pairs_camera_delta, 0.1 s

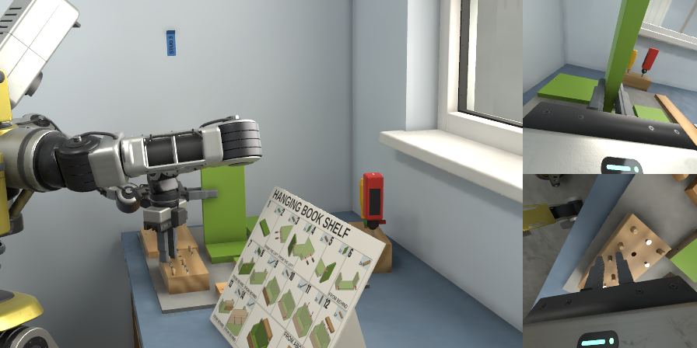R -214 186 1701, 3 98 22, 45 -21 87, 22. L -125 47 1874, 97 -6 22, 22 21 -95, 18. Base. Camera 613, -3 -98 -22

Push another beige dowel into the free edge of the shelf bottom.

R: position x=+0 y=+0 z=+0 rotation rx=+0.0 ry=+0.0 rz=+0.0 | L: position x=+0 y=+3 z=+0 rotation rx=-0.4 ry=+0.2 rz=+0.3 grip=-18
